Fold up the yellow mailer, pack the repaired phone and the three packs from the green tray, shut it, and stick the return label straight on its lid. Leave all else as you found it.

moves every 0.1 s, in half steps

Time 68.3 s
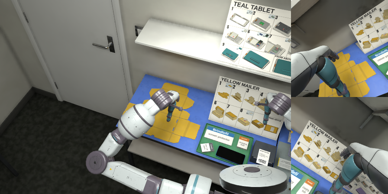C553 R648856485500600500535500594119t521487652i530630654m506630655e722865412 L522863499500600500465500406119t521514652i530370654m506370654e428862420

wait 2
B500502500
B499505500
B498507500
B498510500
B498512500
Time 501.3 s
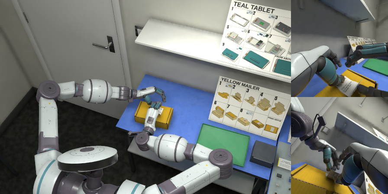C553 R498895521527557577527418551050t521523653i530594655m506593655e577863414 L506901538565571472430540441034t521469653i530415654m506415655e353830509

Rt499499501
hold
hold
hold
hold
hold
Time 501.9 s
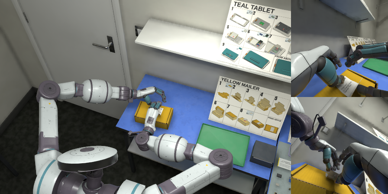C553 R498895521527557577527418551051t521522654i530594655m506593655e577863414 L506901538565571472430540441034t521470653i530415654m506415655e353830509

Rt500501499 Lt495504501
hold
hold
hold
hold
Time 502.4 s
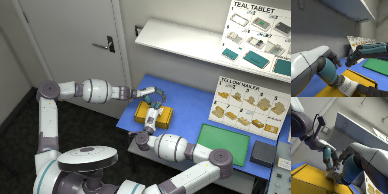C553 R498895521527557577527418551050t521523653i530594655m506593655e577863414 L506901538565571472430540441034t521469653i530415654m506415655e353830509

Lt496504501
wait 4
Lt496505500
hold
hold
Rt499499500
hold
hold
Lt496505500
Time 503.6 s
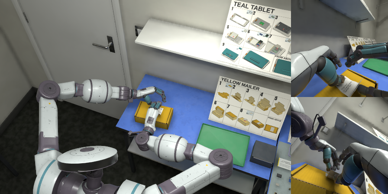C553 R498895521527557577527418551051t521522653i530594655m506593655e577863414 L506901538565571472430540441034t521469653i530415654m506415655e353830509

hold
hold
hold
Rt500500501
hold
hold
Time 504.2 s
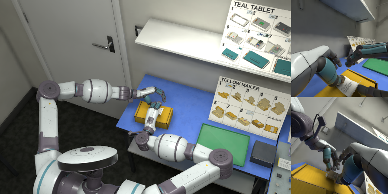C553 R498895521527557577527418551051t521522654i530594655m506593655e577863414 L506901538565571472430540441034t521469653i530415654m506415655e353830509

hold
hold
Lt495504500
Rt500501499
hold
hold
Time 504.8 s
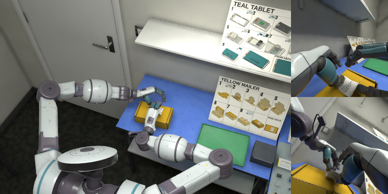C553 R499895521527557577527418551050t522523653i530594655m506593655e577863414 L506901538565571472430540441034t521469653i530415654m506415655e353830509

hold
hold
hold
Rt499499500
hold
hold
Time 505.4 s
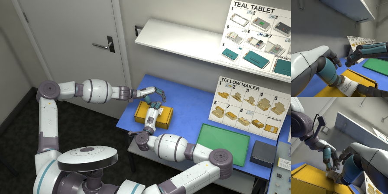C553 R499895521527557577527418551050t521523653i530594655m506593655e577863414 L506901538565571472430540441034t521469653i530415654m506415655e353830509

hold
hold
hold
hold
hold
Lt495504501
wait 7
Rt500500501
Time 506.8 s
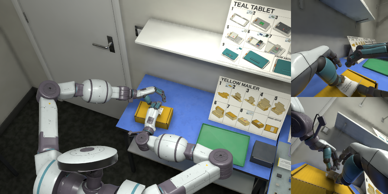C553 R498895521527557577527418551050t521523653i530594655m506593655e577863414 L506901538565571472430540441034t521469654i530415654m506415655e353830509

Lt496504500
hold
R499498504499500502500t500496500i500503500m500504500e502526494 L502510501
R502494507496500502500t500491500i500507500m500507500e503562481 L502512501
R502492510t500486499i500510500m500510500e501594472
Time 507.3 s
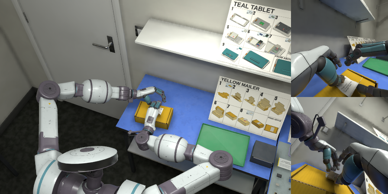C553 R498894521527558577528419552057t520519654i530596655m506596655e578868413 L505901538565571472430540441033t522468653i530415654m506415655e353830509

R506488511496500502500t501483499i500511500m500511500e497606468 L503512500t495505500
R504488511496498502500t501482499i500511500m500511500e487618470
R506488511496498502500t502482498i500511500m500512500e478626467
R504486511t502483498i500511500m500512500e463634473 Lt495506501
R505488510499500502500t503484498i500511500m500511500e449642476
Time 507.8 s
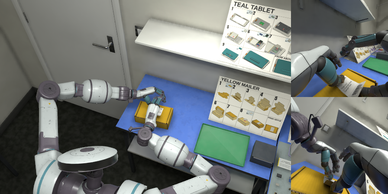C553 R500890524526562574528422556100t520493652i530614655m506614655e574896405 L506901538565571472430540441033t522468653i530415654m506415655e353830509

R504488511499500502500t503487498i500508500m500511500e431648485 Lt495506501
R502488513499500502500t503489497i500510500m500511500e413648490
R506492511500502500500t503491497i500508499m500510500e419618492
R506500505500502500500t503495498i500507499
Rt503499499
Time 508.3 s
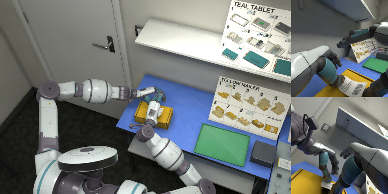C553 R501888525525565572529424558119t522476648i530629654m506630655e558925402 L506901538565571472430540441033t522468653i530415654m506415655e353830509

Rt502503501 Lt495507501
Rt501505502
Rt502506502
Rt502506502
Rt502505502 Lt495507500
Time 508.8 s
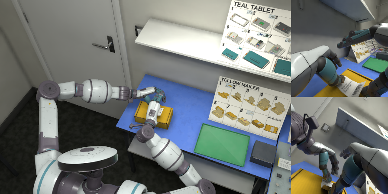C553 R501888525526564572529424558119t523483650i530628654m506630655e558925402 L506901538565571472430540441033t522468653i530415654m506415655e353830509

Rt500504501
Rt501504501
Rt500504501
Rt500504501 Lt495507501
hold
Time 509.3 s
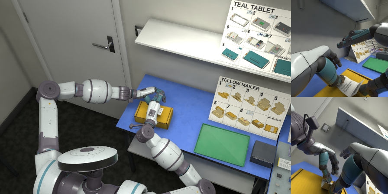C553 R501888525526564572529424558119t523489652i530628654m506630655e558925402 L506901538565571472430540441033t522469653i530415654m506415655e353830509

Rt499502500
hold
Rt499501499
Rt499502500
hold
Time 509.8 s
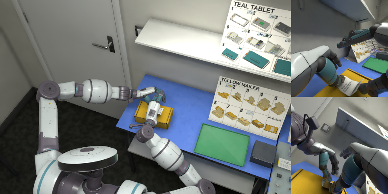C553 R501888525526564572529424557117t523491652i530628654m506630655e558925402 L506901538565571472430540441033t522469653i530415654m506415655e353830509

hold
Lt495508501
hold
hold
hold
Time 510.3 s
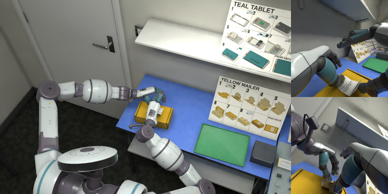C553 R501888525526564572530424557116t523493652i530628654m506630655e558925402 L506901538565571472430540441033t522469653i530415654m506415655e353830509

hold
hold
hold
Rt499500500
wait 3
Lt494508502
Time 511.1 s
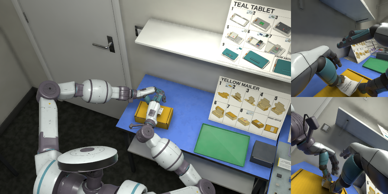C553 R501888525526564572530424557116t523493652i530628654m506630655e558925402 L506901538565571472430540441033t522469653i530415654m506415655e353830509

hold
Rt498500500
hold
hold
Lt495509500
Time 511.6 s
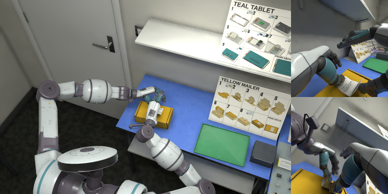C553 R501888525526564572530424557116t522492652i530628654m506630655e558925402 L505901538565571472430540441033t522468654i530415654m506415655e353830509

hold
hold
hold
hold
Rt499500500 Lt495509500
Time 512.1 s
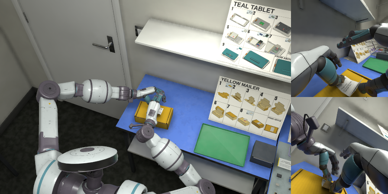C553 R501888525526564572530424557116t522493653i530628654m506630655e558925402 L506901538565571472430540441033t522469653i530415654m506415655e353830509

Rt499501500
hold
Rt499499499 Lt495509501
hold
hold
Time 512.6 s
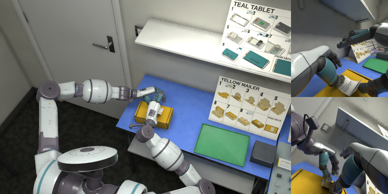C553 R501888525526564572530424557116t522493652i530628654m506630655e558925402 L506901538565571472430540441033t522469653i530415654m506415655e353830509

Rt499500500
hold
hold
hold
hold
hold
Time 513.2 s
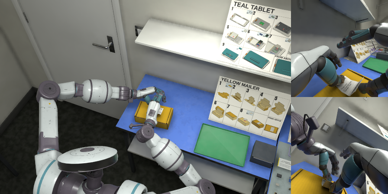C553 R501888525526564572530424557116t522493652i530628654m506630655e558925402 L506901538565571472430540441033t522469653i530415654m506415655e353830509

hold
L502512501
R500502500
R498502499
R498502496
R498502493
